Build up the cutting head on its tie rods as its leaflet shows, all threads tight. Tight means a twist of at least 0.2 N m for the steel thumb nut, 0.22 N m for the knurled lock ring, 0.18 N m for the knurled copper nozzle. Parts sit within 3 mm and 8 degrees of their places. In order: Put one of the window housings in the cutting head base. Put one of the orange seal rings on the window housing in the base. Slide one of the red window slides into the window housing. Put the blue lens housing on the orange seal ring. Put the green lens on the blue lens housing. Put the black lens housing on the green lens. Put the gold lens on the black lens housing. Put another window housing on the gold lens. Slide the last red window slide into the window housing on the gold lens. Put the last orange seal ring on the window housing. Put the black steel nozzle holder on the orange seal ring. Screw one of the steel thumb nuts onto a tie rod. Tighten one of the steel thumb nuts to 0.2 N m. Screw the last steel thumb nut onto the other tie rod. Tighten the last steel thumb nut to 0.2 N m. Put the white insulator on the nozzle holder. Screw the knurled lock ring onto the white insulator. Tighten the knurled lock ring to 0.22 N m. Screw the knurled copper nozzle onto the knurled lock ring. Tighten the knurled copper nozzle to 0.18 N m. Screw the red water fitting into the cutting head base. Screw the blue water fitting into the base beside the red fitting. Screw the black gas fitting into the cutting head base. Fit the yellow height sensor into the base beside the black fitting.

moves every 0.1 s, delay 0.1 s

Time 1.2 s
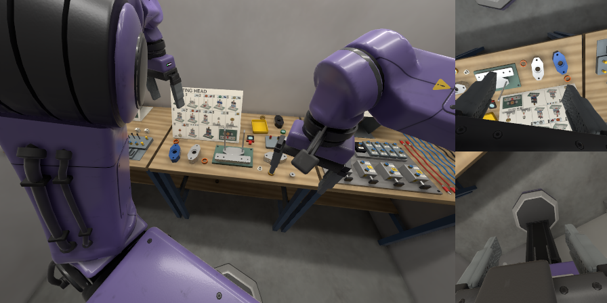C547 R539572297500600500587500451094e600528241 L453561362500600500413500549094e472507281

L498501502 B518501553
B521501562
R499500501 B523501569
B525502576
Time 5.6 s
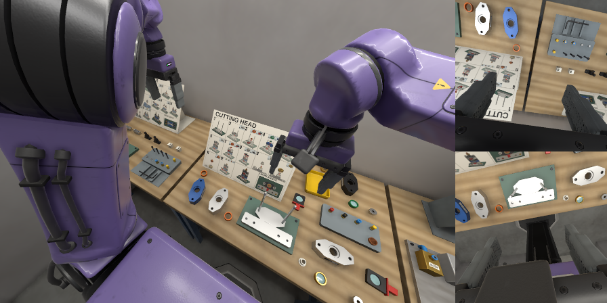C547 R539572297500600500587500451094e600528240 L453562362500600500413500549094e472507280

R507502510506502497500
R511503517509504495500
R516503524513505493500
R520503531518505491500e503502498
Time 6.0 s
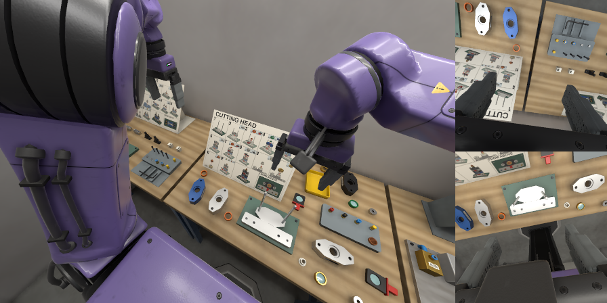C547 R542573302505599509585501448094e600528240 L453562362500600500413500549094e472507280

R524501536522506490500e505503497
R526497541526506489500e506504497
R529491546529506489500e506502495
R529485549533504488500e506502495
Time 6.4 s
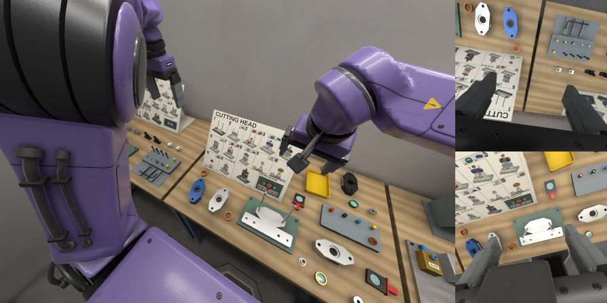C547 R550573315518592535582506443094e602529239 L453562362500600500413500549094e472507280

R528477550536503488500e507502494
R525469550539500487500
R519461548542497487500
R512453544543493488500
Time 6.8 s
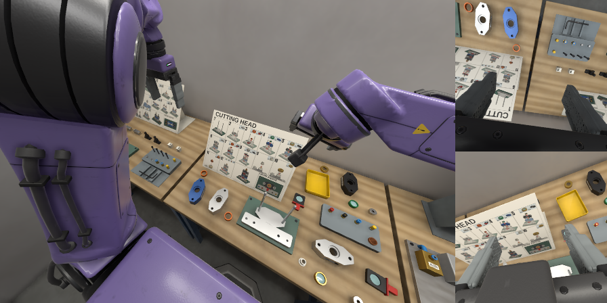C547 R559564332530566569583518447094e604530237 L453562362500600500413500549094e472507280

R502447538544489488500
R490443531544483488500e510504489
R476443521543475487500e510503487
R462449510539467485500e512503484
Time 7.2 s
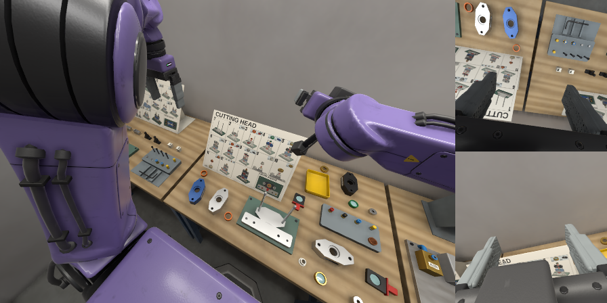C547 R558546343522520595593526473094e607531233 L453562362500600500413500549094e472507280

R454463498532462483500e513504481
R452484488521460481500e513505480
R456504481511461480500e513505478
R463523476502464479500e513505478
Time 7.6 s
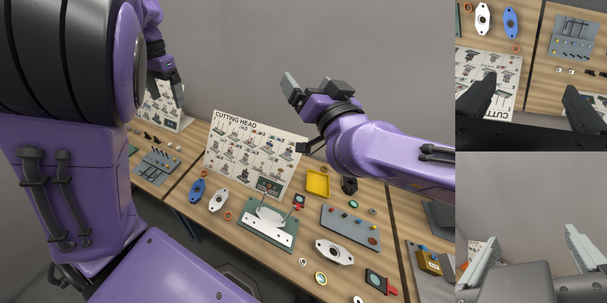C547 R543537342480491597597508521094e611531227 L453562362500600500413500549094e472507280

R472538472495466478500e512505478
R481551468489469477500e512506478
R491560465485472476500e511506477
R500567461482475475500
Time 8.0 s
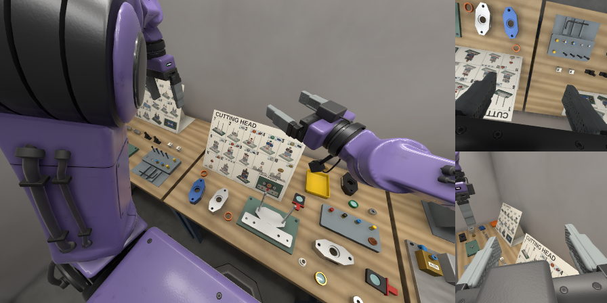C547 R535552332446508583583488555094e615533220 L453562362500600500413500549094e472507280

R510572458479478474500e509506478
R520574455477481474500e508506479
R530575453475484473500e508507479
R538573451474487473500e507507480
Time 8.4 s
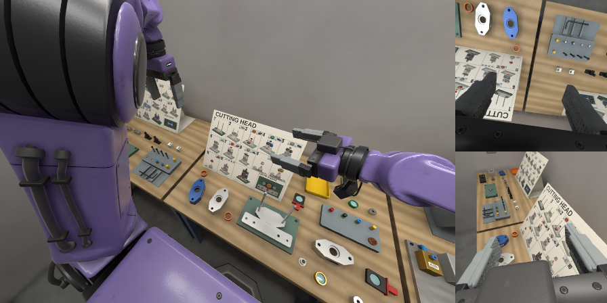C547 R540576317436544563563482576094e618536212 L453562362500600500413500549094e472507280

R544569450474489473500e506507482
R549563451475491473500e505506483
R553557452476493473500e504506484
R555550453478495473500e503506485
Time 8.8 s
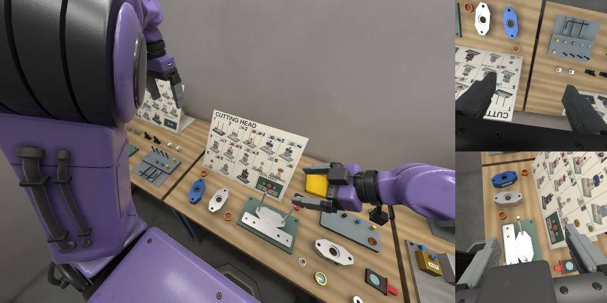C547 R555598301449576539549489587094e620539206 L453562362500600500413500549094e472507280

R556543455479497474500e503506487
R554535458481498475500e503505488
R552529462483499477500e502505490
R548523466485499479500e502504491
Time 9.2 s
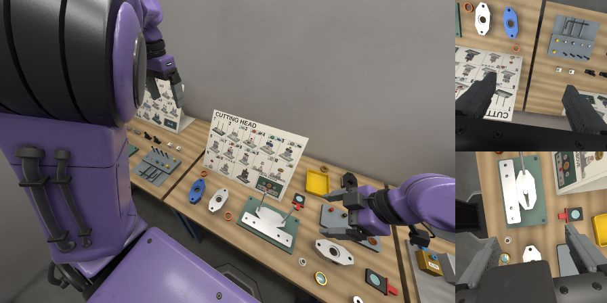C547 R574611287472594519544495590094e621541201 L453562362500600500413500549094e472507281

R544518470487500481500e501504493
R538513474488500483500e502503493
R533510478490500486500e501503495
R526507482492500488500e500501497
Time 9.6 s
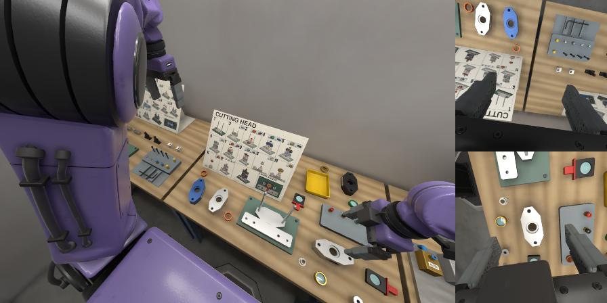C547 R587616277491599506543499590094e622543198 L453562362500600500413500549094e472507280

R520505487494500491500e500501498
R514503491496500493500
hold
hold
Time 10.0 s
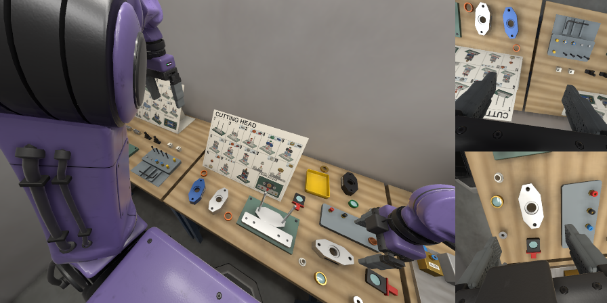C547 R593617274500600500543500590094e622544197 L453562362500600500413500549094e472507280

hold
R500501500 L500500500500501500500
R500505500 L503502504500504500500
R500512500 L508504508500509500500
R500524499 L516510518500519500500
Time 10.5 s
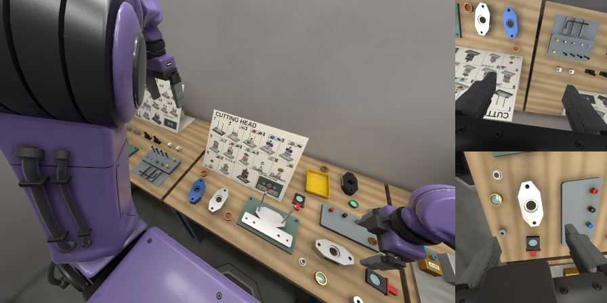C547 R593618274500600500543500590094e622544198 L453562363500600500414500551094e472507281

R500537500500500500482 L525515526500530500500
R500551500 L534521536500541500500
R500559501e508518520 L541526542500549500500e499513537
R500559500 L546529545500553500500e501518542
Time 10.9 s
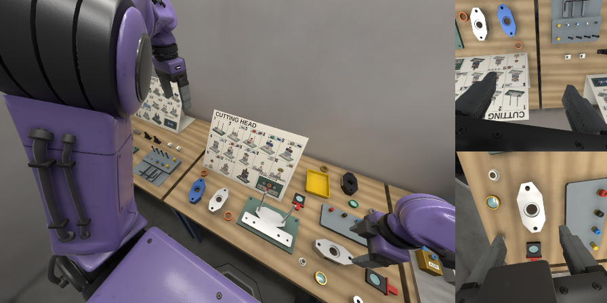C547 R593631274500600500543500590076e624547203 L462567372500600500437500578094e471509290

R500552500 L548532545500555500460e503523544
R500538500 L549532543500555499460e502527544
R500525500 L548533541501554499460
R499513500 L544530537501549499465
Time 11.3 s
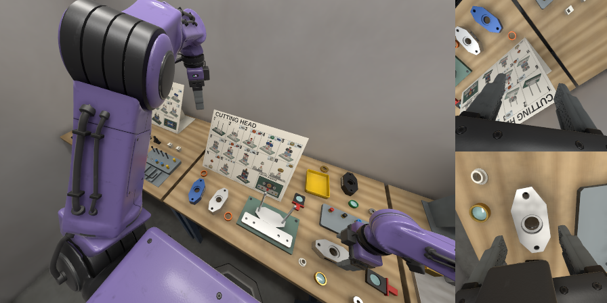C547 R593648273500600499543500590076e626552208 L478577386499600499496501600045e471518305

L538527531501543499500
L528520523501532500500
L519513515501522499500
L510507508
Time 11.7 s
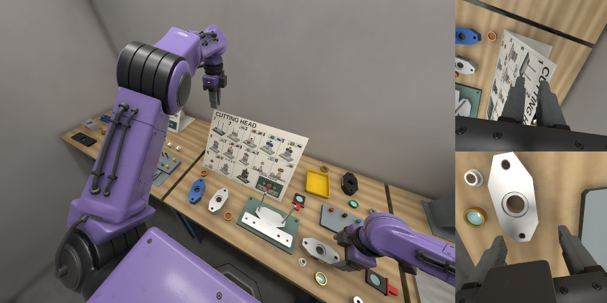C547 R593650273500600500543500590076e626553208 L490586396499600499542501591020e472527315

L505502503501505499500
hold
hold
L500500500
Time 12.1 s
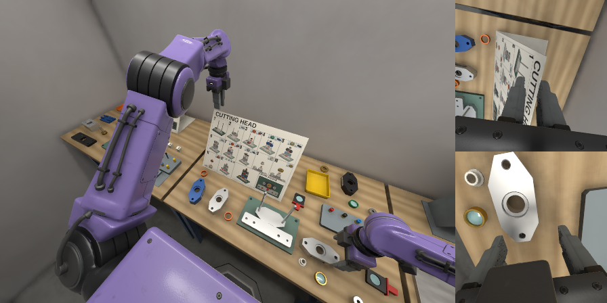C547 R593650274500600500543500590076e626553209 L492587398500600500549500587020e473528316

R500499500
R498496500
R493493500500501500500
R481495502500502500500
R471500503500503500500
